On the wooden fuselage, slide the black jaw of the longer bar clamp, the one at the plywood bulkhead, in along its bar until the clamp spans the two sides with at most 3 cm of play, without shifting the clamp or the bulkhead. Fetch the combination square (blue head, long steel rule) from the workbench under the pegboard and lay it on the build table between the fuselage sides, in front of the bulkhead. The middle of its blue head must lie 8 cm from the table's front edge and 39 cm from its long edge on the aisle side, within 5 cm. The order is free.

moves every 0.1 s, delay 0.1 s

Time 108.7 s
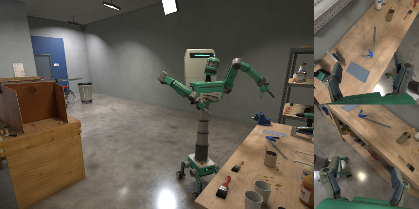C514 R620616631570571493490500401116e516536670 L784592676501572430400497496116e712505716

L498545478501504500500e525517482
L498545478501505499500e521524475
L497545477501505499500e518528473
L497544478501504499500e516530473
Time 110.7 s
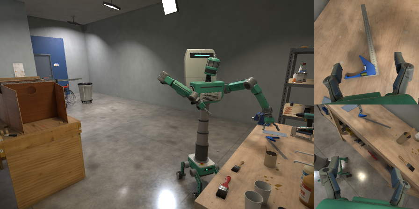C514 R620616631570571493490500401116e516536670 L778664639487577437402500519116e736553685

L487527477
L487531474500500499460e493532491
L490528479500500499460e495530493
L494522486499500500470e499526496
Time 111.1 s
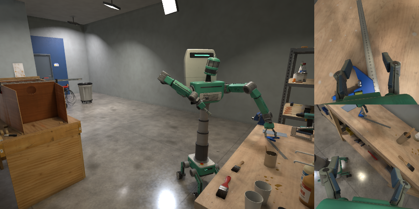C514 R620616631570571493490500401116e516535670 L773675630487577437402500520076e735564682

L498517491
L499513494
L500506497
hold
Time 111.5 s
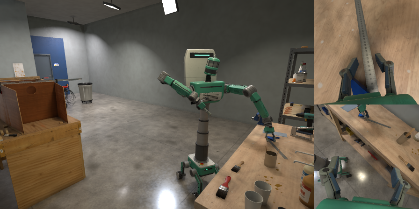C514 R620616631570571493490500401116e516535670 L771684624487577437402500520046e735572681

hold
L500499502500500500460
L501499501500500500460
L501499501500500500460
hold
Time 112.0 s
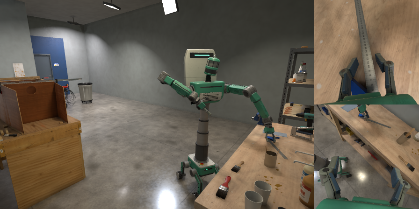C514 R620616631570571493490500401116e516535670 L771685624487577437402500520046e735573681

L500498502500500500463
hold
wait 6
L501497502
L501496503
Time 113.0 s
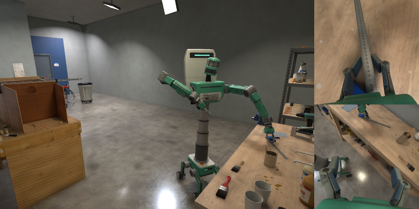C514 R620616631570571493490500401116e516535670 L771685624487577437402500520025e735573681

hold
hold
hold
L499483503
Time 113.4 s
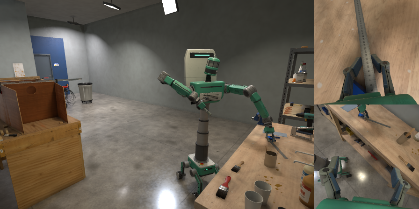C514 R620616631570571493490500401116e516535670 L771684625487577437402500520025e735573681

L497467506
L496454508e487465502
L494449510
L492448514500501500500
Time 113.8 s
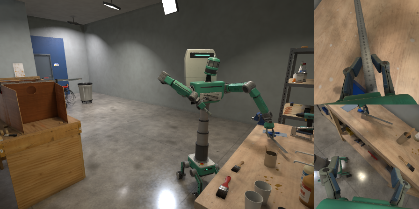C514 R620616631570571493490500401116e516535670 L770673626487577437402500520025e732562682

L489450519500502500500e495452515
L484456527500503500500e495455517
L479463534500504500500e496458520
L475472539500506500500e499462521
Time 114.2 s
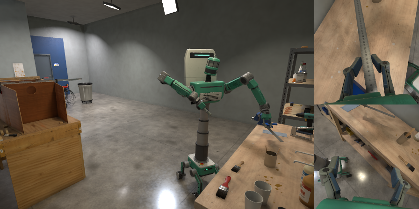C514 R620616631570571493490500401116e516535670 L765652634486577437403501522025e727541688

L473477542500507501500e495470518
L473481543500506501500e492475515
L473483541500506500500e501474520
L477485535500505500500e503477519
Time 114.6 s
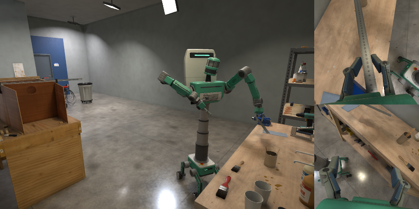C514 R620616631570571493490500401116e516535670 L752641654480577439405501532025e724526696

L482488528500504501500
L490493516
L497497506500501500500
hold
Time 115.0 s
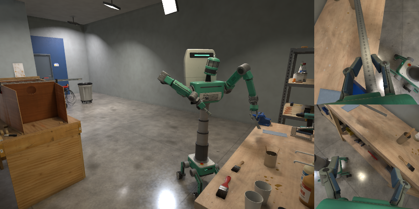C514 R620616631570571493490500401116e516535670 L746637663477576440407500536025e724518702

hold
hold
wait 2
L501499502
hold
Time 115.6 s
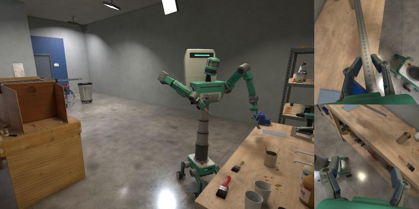C514 R620616631570571493490500401116e516535670 L746637663477577440407500536025e724518702

hold
hold
B501499499
B503496495
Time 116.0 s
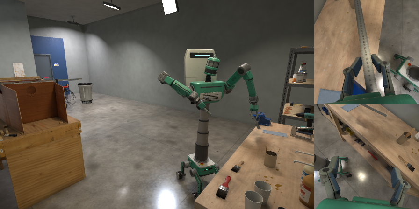C514 R620616631570571493490500401116e516535670 L746638663477577440407500536025e724519702

B507490489
B511484483
B515478477
B518473471
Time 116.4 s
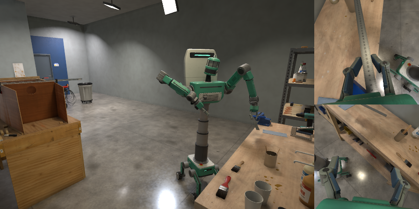C514 R613615628570571490486500401116e511535670 L740638655474576441408500540025e720519696

B521468466
B524464461
B526460456
B528456452
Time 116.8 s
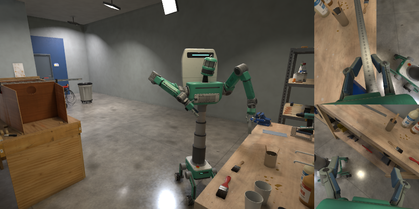C514 R587616618568571482475500403116e492536671 L716638630468576444413500550025e703518675

B531452448
B533449445
B535446442
B536443439
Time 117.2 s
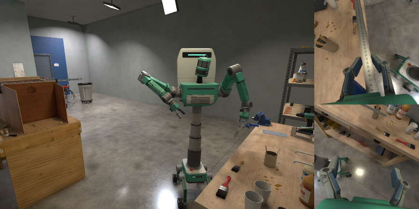C514 R556615610565571473461500408116e466536677 L685638604460576449421500562025e675518648

B537441437
B538439436
B538439435
B538439434
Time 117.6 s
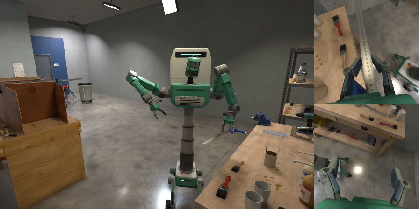C514 R504616606558571459442500418116e435536689 L629638573450577459436500577025e634518621

B538440435
B537440436
B536441437
B536443439
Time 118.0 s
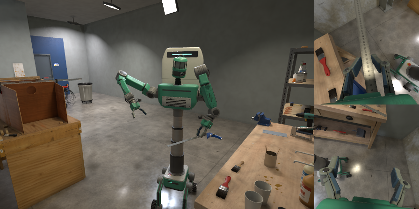C514 R462616612550571450429500430116e406536708 L580638557444577468451500587025e588518601

B534446442
B532449445
B531452448
B529456452
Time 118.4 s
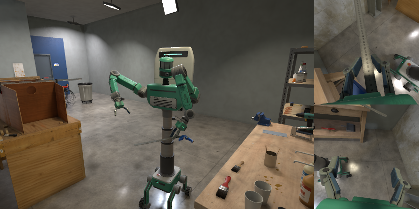C514 R417616628539570441416500445116e384536730 L521638550439577480469500595025e543518592

L504498500 B526459456
B524464461
B521469466
B517474471
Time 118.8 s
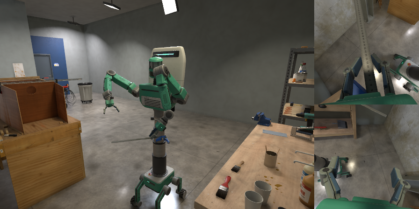C514 R389616642531570436410500456116e370535749 L483638552437577488482501598025e509519590

B514479477
B511484483
B507490489
B503495494
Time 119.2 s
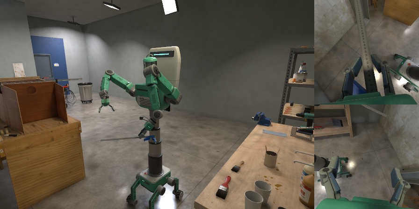C514 R377616651527570434407500462116e363535759 L464638555436577492488501599025e490519591

B503498496
B506497494
B511493489
B517489482
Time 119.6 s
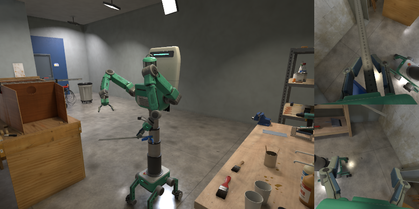C514 R375615652525571434407500464116e362534761 L460638554436576493490500599025e486519591

B523485476
B528481471
B532478466
B536476461
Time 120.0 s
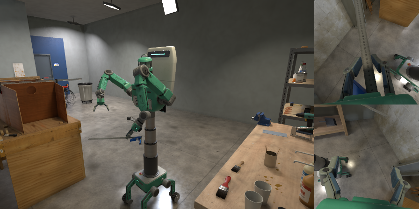C514 R360615658520571432404500472116e356536769 L437638554435576499498500600025e468519590

B541473456
B545471452
B548468448
B550465444
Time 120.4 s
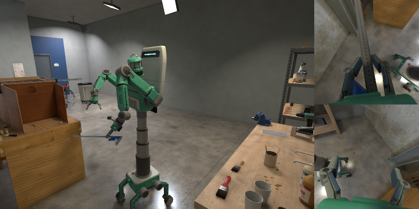C514 R338615671512571430401500483116e347536782 L403638558436576506510500599025e434518590

B553463442
B555462440
B557460437
B558459436
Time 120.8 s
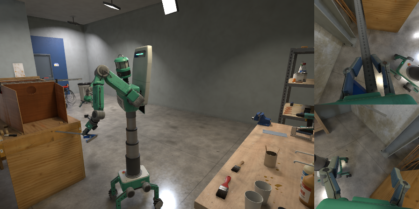C514 R307616697497571429400500504116e339536802 L347638574438576519530500595025e390518597

B559459436
B559459435
B558459435
B558459437
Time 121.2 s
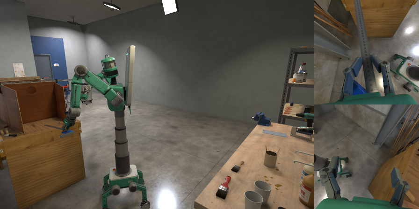C514 R281616729484571431403500523116e334536825 L296638600444577531548500588025e343518614

B557460438
B555462440
B552464442
B550466445
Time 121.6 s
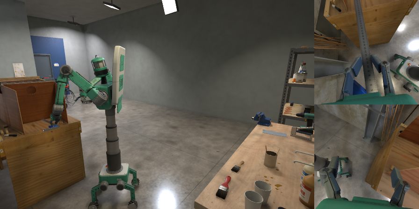C514 R263616763471571435409500541116e333536847 L253638634450577541564500577025e302518639

B547468449
B543470453
B540473457
B536476461
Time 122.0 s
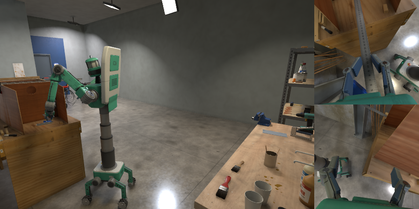C514 R253616794461570441416500555116e335536866 L224638667457577548575500566025e272518665

B531480466
B526483472
B521486477
B516490483
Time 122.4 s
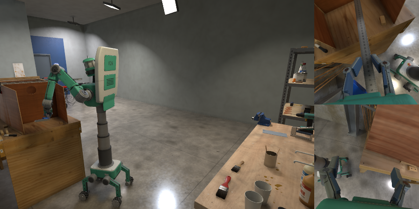C514 R250616814456570445422500563116e338535878 L208638691462577552581500559025e254519685

B510494489
B505497495
hold
hold
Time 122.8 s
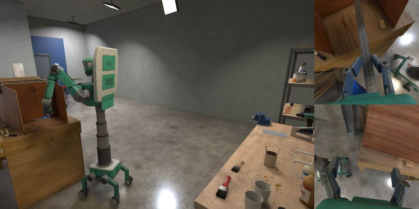C514 R249616819454571446424500565116e339535882 L204638698464577553583500556025e248519692

hold
hold
hold
hold
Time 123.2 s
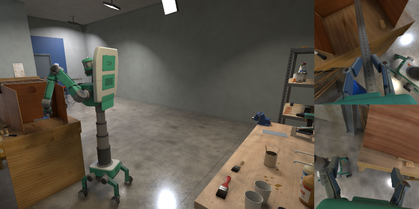C514 R249616818454571446424500565116e339535882 L204638697463576553583500556025e248519692

hold
hold
hold
L495504509
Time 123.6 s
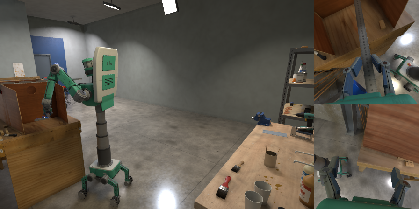C514 R249616819454571446424500565116e340535883 L204638697463577553583500556025e249519693

L488511520500501500500
L484516529500502500500e489516506
L481518533500502501500e486517501
L479519534500502501500
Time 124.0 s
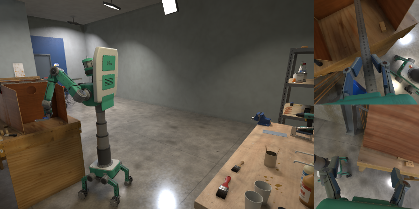C514 R249616819454571446424500565116e340535883 L199644708465577554584500555025e246523695

L479519535500502500500
L480520536500503500500e486525506
L479520537e484525500
L478519536501502501500
